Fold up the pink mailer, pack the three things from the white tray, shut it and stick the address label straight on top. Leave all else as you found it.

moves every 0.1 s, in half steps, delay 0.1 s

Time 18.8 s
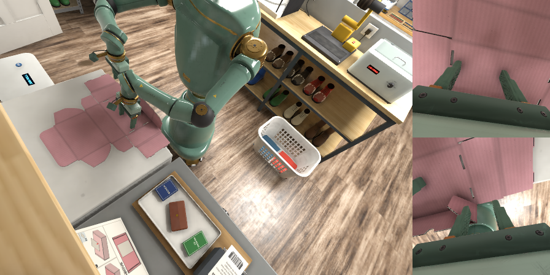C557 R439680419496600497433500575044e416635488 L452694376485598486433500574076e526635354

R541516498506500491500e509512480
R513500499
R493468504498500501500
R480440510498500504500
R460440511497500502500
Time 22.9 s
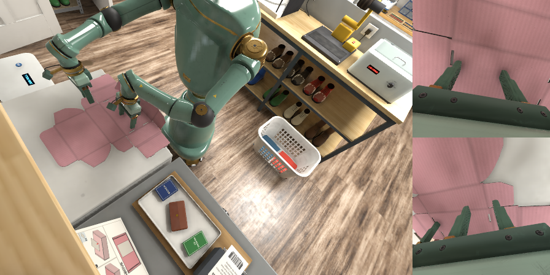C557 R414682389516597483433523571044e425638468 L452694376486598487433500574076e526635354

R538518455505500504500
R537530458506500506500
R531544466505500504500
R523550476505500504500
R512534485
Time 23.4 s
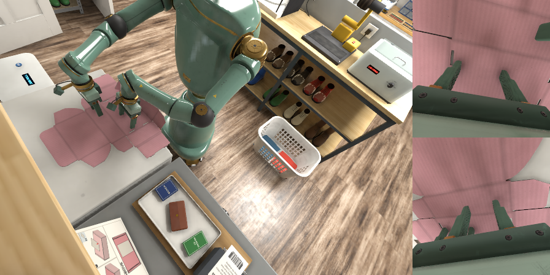C557 R424689380513598487433518572044e432638457 L452694376486598487433500574076e526635354

R502510496
R489476509502500503500
R475454520506500506500
R460452535510500508500
R452460547510500508500
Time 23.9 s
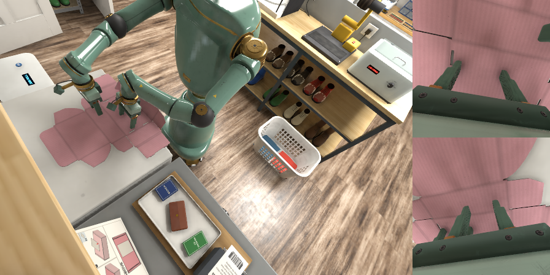C557 R422686382509599491432513572044e432637457 L452694376486598487433500574076e526635354

R449462554509500506500
R451458557506500506500
R474460559501500509500
R502466563499500513500
R530468566496500517500
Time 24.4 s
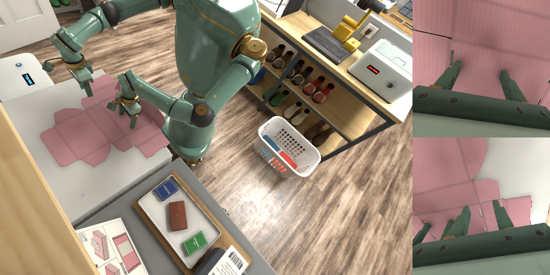C557 R412675397500600494431504573044e423633468 L452694376486598487433500574076e526635354

R547470563495500518500
R537484540495500510500e486500545
R513496513499500503500e497504514
hold
hold
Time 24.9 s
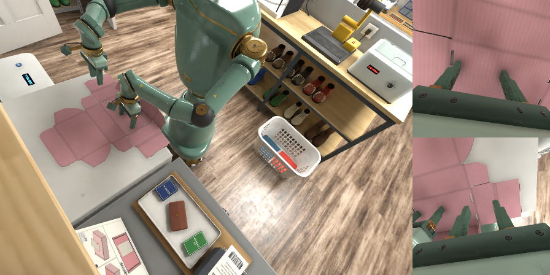C557 R419669408489599490431500572044e417633483 L452694376486598487433500574076e526635354

R473534487504500491500
R447566472504500483500
R437580464503500479500
R443576465504498481500
R461566475501498487500
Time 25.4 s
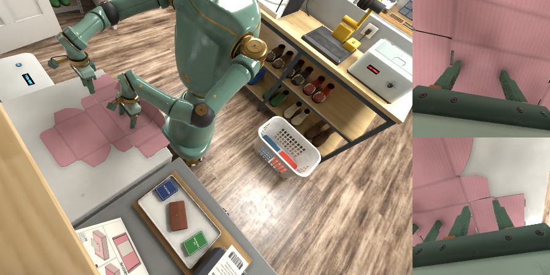C557 R409682402502600493431506573044e420637477 L452694376486598487433500574076e526635354

R479556485500500496500
R489548493500500500500
R494540494500500500500
R496524498
hold
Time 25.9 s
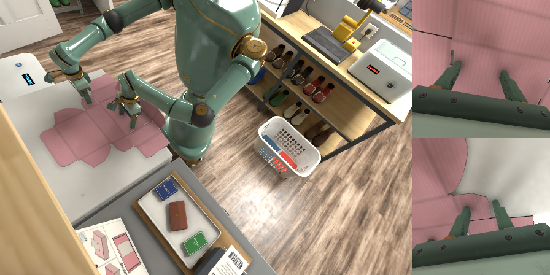C557 R405694399506600494431508572044e425641470 L452694376486598487433500574076e526635354

hold
R501506494
R505506490
R509504485
R511504484
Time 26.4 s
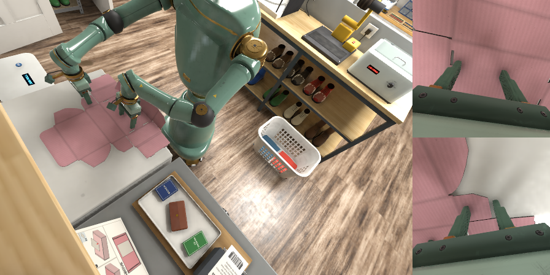C557 R405694399505600495432508572044e426642470 L452694376486598486433500574076e526635354

hold
hold
R500506496
R497508499
R500508496
R502508492
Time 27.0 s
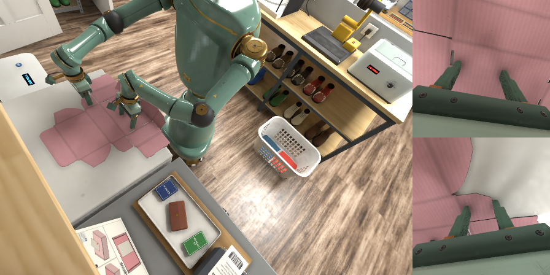C557 R406694398505600495431508572044e426642469 L452694376486598486433500574076e526635354

R504508491
R505508490
R507508489
hold
hold
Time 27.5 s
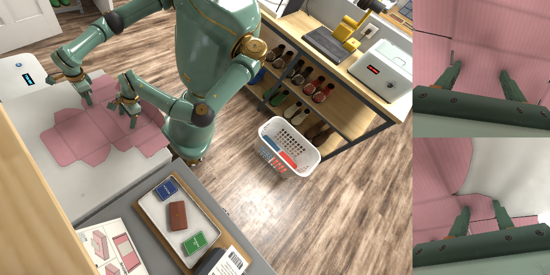C557 R406694398505600496432507573045e426641468 L452694376486598486433500574076e526635354

R505502490
R505498490
R505492490
R507488489
R507482489495498496500
R509480487
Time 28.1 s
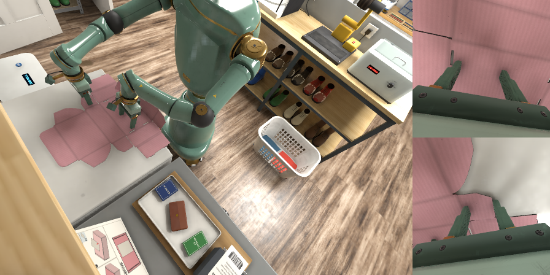C557 R406693398505600495432507573045e426641468 L452694376486598486433500574076e526635354

R507486489495500496500
hold
hold
hold
R509488487494500494500
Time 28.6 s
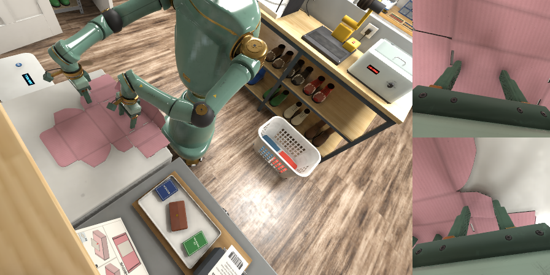C557 R407690397506600494432509572045e425640468 L452694376486598486433500574076e526635354

R514474481489500490500
R520468476488498489500
R526472470488498489500
R528482466489500490500
R528488466492500491500
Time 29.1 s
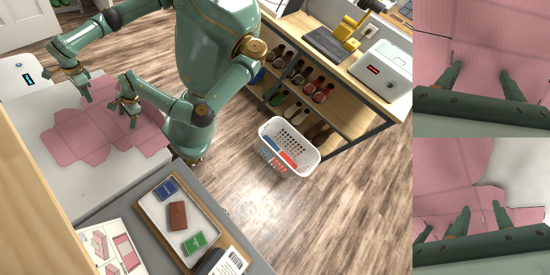C557 R411683392513598486432519571044e425638468 L452694376486598487433500574076e526635354

R531498464
R535506459500500500500
R537518458505500504500
R535530459506500506500
R529546467505500504500
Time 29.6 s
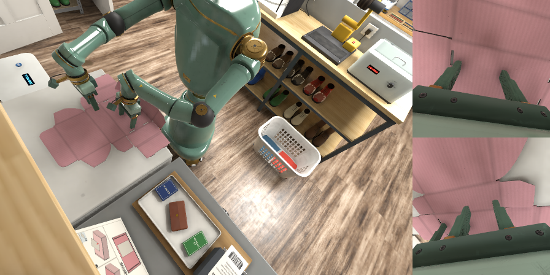C557 R421685382515598486432520571044e429638461 L452694376486598486433500574076e526635354

R520552476502500503500
R510536486
R501508497501500502500
R489476509505500504500
R477452519507500507500
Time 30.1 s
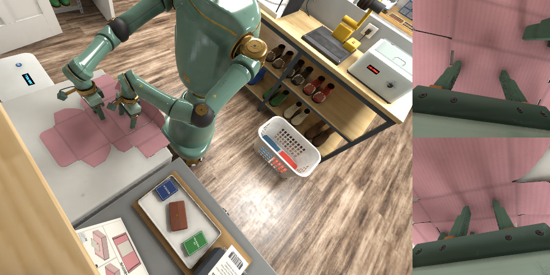C557 R424692379512599489432516571044e435640455 L452694376486598486433500574076e526635354

R462450533508500509500
R451460545510500508500
R447462550508500505500
R450458553505500504500
R473460558503500508500
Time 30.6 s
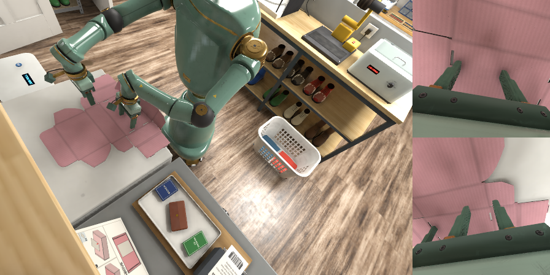C557 R414679390505600495431507572044e428635461 L452694376486598487433500574076e526635354

R500466564499502513500
R530472571495502518500
R547476570495500518500
R533488545498500511500
R512498516e498504515
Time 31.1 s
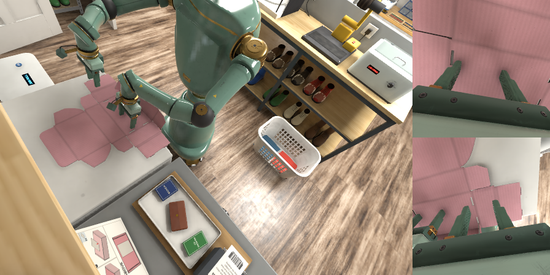C557 R418670407490599490431500572044e418634480 L452694376486598486433500574076e526635354

hold
hold
hold
hold
R471520488492498484500
R446540478486496466500
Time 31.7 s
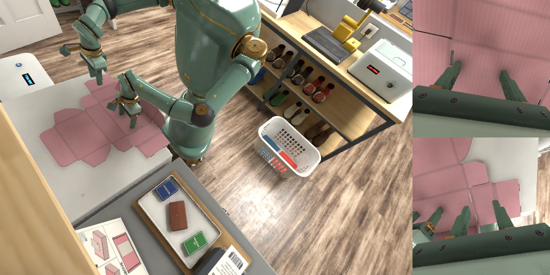C557 R419670408490599491431500573044e418634482 L452694376486598486433500574076e526635354

R439556475482496460500
R447562472479498463500
R461564472481500470500
R475562476485500476500
R490554480490500488500
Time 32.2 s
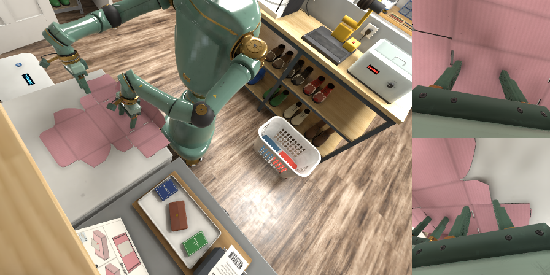C557 R406683401522595476435532568044e422643480 L452694376486598487433500574076e526635354

R500544486
R506524487498500501500
R509506485
R512496481496500498500
R510486482495500496500
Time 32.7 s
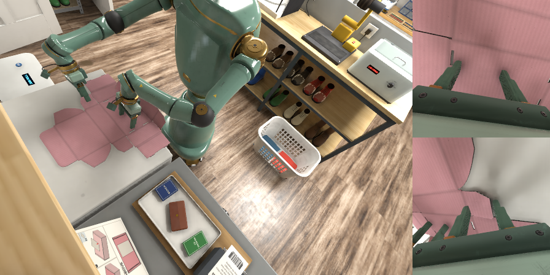C557 R406692398527592472436539567044e425646476 L452694376486598486433500574076e526635354

R514478481499500498500
R518476479504500502500
R521476477507500507500
R523478473511500510500
R524482471512500511500
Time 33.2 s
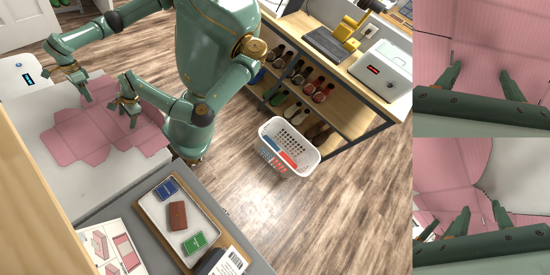C557 R410686393525593474436537567044e425644473 L452694376486598486433500574076e526635354

R525486468513500513500
R530492465512500511500
R535500461510500508500
R536516460509500506500
R533530463506500506500
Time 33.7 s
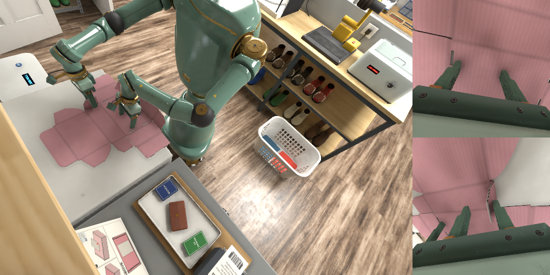C557 R419683385516597484433522571044e429639463 L452694376486598486433500574076e526635354

R525544468505500504500
R518550477
R509534487501500502500
R501508497
R497506499500500500500 L497502499500500500500
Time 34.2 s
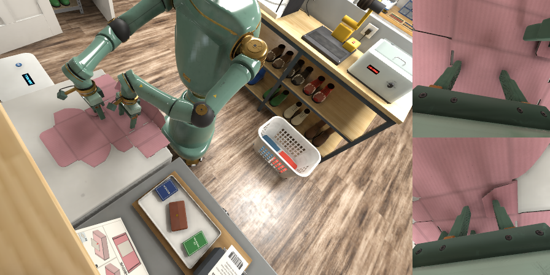C557 R425691379512599488432517571044e435640455 L452694376486598486433500574076e526635354

hold
L499502498
hold
hold
R489478509502498503532 L508460497502500499468
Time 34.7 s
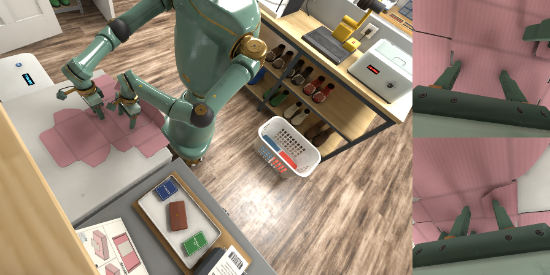C557 R424692378512599488432517571044e435640455 L452693376486598487432500574076e526634354

R477454519507498507500 L512420497503498501500
R470442531508500509500 L513400499504498502500
R471444537509500511500 L519404497504498502500
R478442536506500513500 L538422493501498502500
R494442532503500512500 L564442488498498501500
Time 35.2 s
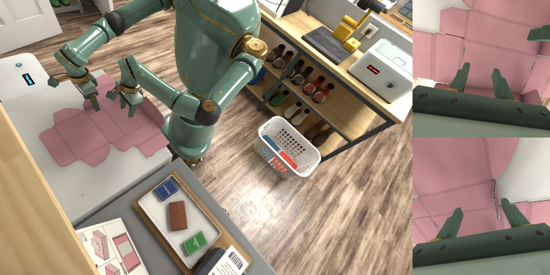C557 R418679385504600494431507572076e431635458 L456673375484598489432497573044e528624349

R524454527499500513500 L591464487496498500500
R552474522495500515500 L608482488493500500500
R569490520494500516500 L610498494493500500500
R573502518495500515500 L602512500
R563526514496500509500 L583528507497498499500e561518485
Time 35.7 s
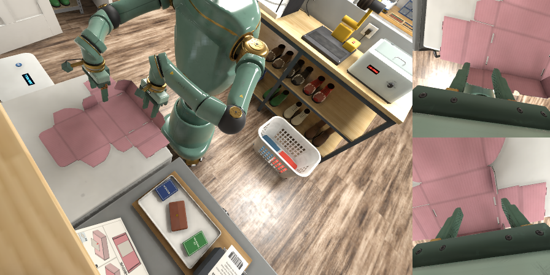C557 R428671391490599490430500572076e424634466 L480667373482597484431500572044e546616339

R546552509497500507500 L564542512497498499500
R528576503 L552552519497500499500
R513588499 L547556522498500501500
R505574497e525552506 L549556521498500501500
R502554499 L546550521498500501500
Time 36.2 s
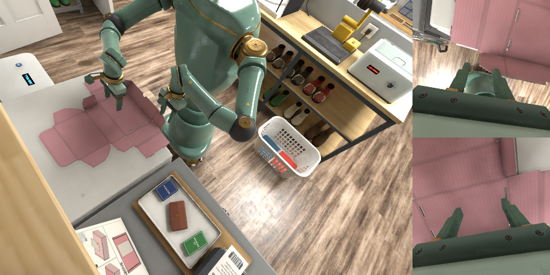C557 R436688392486598489430498572076e428643468 L496680377482597482431501572044e558623338

R502536499 L530530514
R501526502 L511510507
R501518502 L501502502500500500500
R501524502
R499526503 L499500498
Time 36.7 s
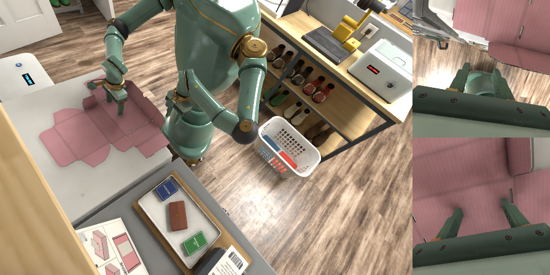C557 R437694392486598487430500572076e430649469 L501685380481596481431501572044e562628338

R498528501
hold
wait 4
L497502495
hold
hold
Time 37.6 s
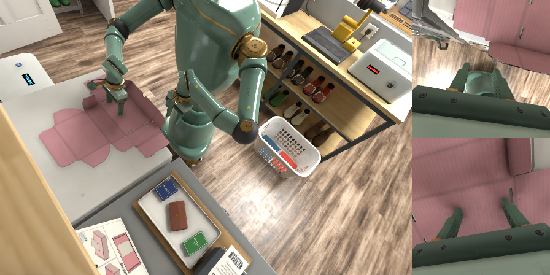C557 R437694392486598487430500572076e430649469 L501685379481596481431501572044e562628338

L496500498
hold
L494502494
R499528503 L481508481
R500528504 L467510466502500499500
L460494464503500498500
L458474467506500494500
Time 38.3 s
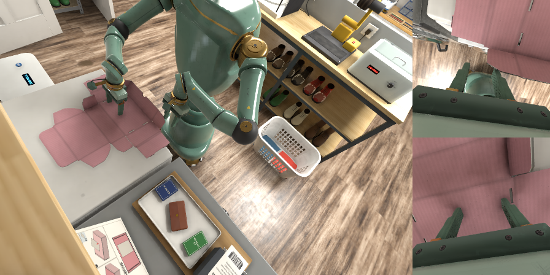C557 R437694392486598487430500572076e430649469 L498687376481596481431501572044e562629338

L454468479509500492500
L448472493511500491500
L443476510510500489500
L441480526510500489500
L449494542513500487500
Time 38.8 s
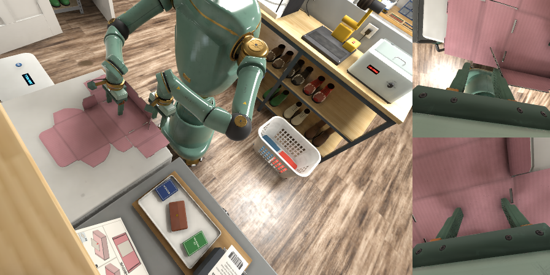C557 R437694392486598487430500572076e430649470 L485680372489599489431501572044e552623339

L461506551516500485500
L478520559516500485500
L493528556514500489500
L501520535
L501502509e498508504
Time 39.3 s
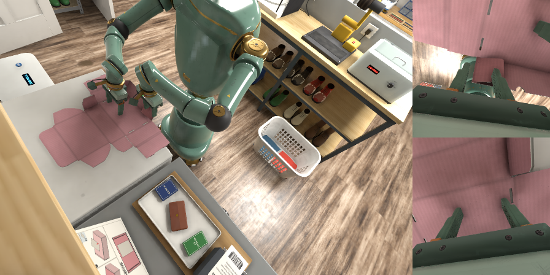C557 R437694392486598487430500572076e430649469 L477682386502600501431501572044e536624345

L505466492498500501500e507484493
L510436479497500502500
L507434455498500504500
L500452433500500504500
L490478409503500505500
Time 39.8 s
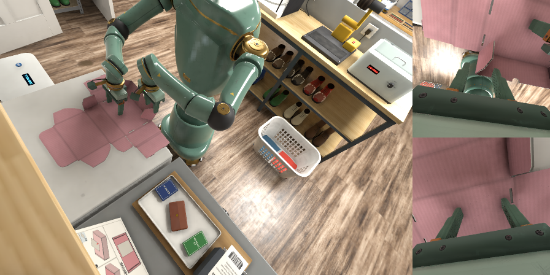C557 R437694392486598486430500572076e430649469 L479673383500600500431500572044e539618342

L481500396505500504500
L468518397504500502500
L452530410504500502500
L436548425502500503500
L424560437502500503500
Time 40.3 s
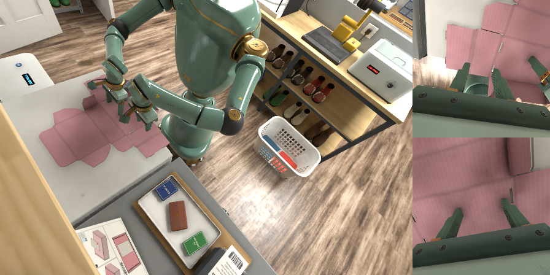C557 R437694392486598487430500572076e430649470 L473673358497600505431495572044e545620340

L423566445500500504500
L432566453500500504500
L457562470
L481554488
L492538498
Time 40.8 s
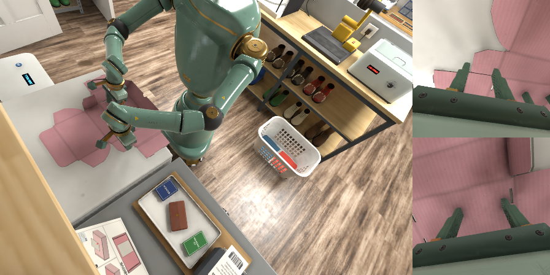C557 R437694392486598487430500572076e430649469 L457689344495600507431491572044e531630349

L494522499
hold
L497504499
hold
hold
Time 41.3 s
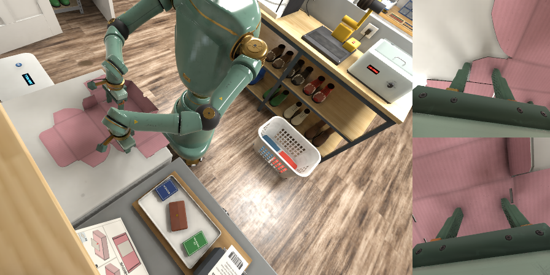C557 R437694392486598487430500572076e430649470 L456694344494600506431492572044e530632350

hold
R499528506 L498506501
L495508503499500498500
L489508509
L485506514
L487506513
hold
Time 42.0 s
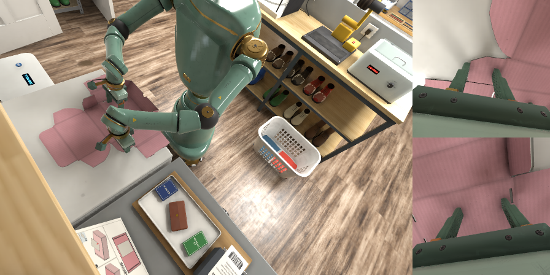C557 R437694392486598487430500572076e430649470 L455694345496600504431494572045e529632351

hold
L489500509
L489496509501500502500
L488488510499500498500
L488482510495500496500
R499528506503500501500 L485478514493500493500
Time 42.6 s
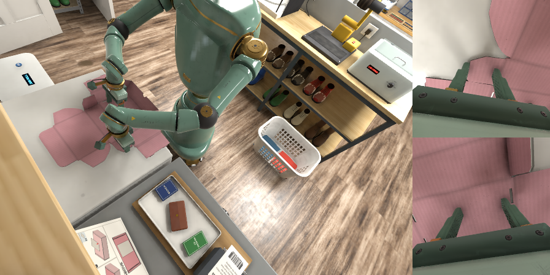C557 R436694392486598487431500572076e430649470 L455693345498600502431497572045e528631352

L485478517491502489500
L481476522493502493500
L479474523498500497500
L476478525508500505500
L476484525516500514500
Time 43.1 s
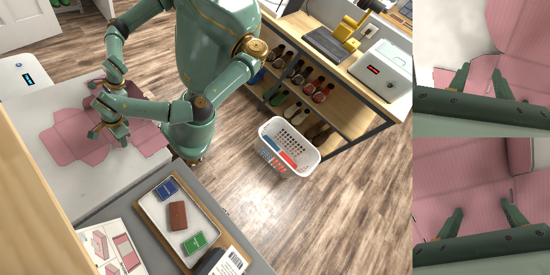C557 R436694392485598486431500572076e430650470 L453686347506600494431509572045e522626355

L476490525523500521500
L476496525528500525500
L469504529528500525500
L465514534527500523500
L469524529520500516500
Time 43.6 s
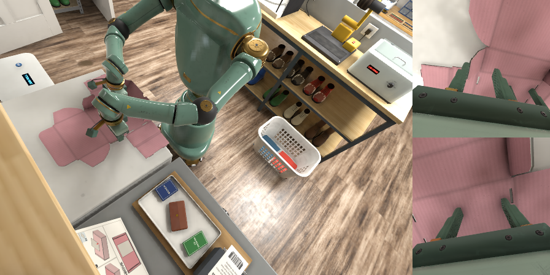C557 R436694392485598486431500572076e430650470 L449680351490599509431487572046e526626352

L482534516
hold
hold
L493538504
L492526505
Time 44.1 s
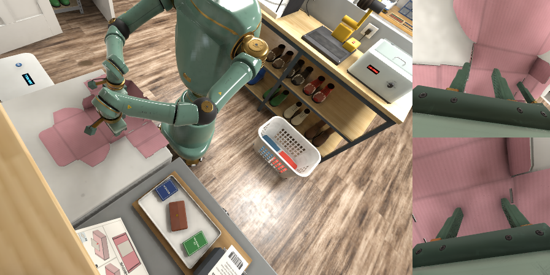C557 R436694392485598486431500572076e430650470 L446678355484598515433478571044e526627352

L488516510
L478514521
L467520530
L465534534501500502500
L470550528499500498500
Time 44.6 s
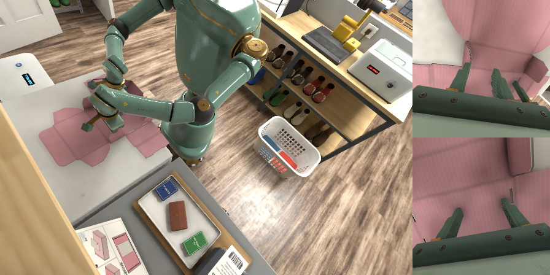C557 R436694392485598486431500572076e430650470 L441678359484597517433477570043e522627354

L476556522499500498500
L484550515496500498500
L491538508
L496526500
hold
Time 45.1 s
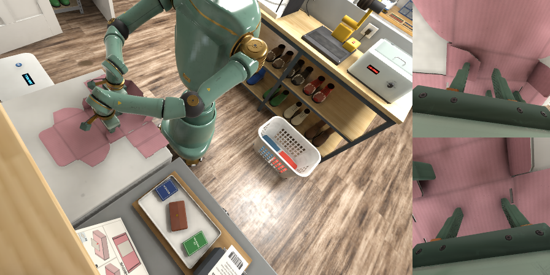C557 R436694392485598486431500572076e430650470 L437690364486598515432480571044e516632361

L500502496499500498500
L510480486493500493500
L522460474488500489500
L532464461489500486500
L536480451491500482500
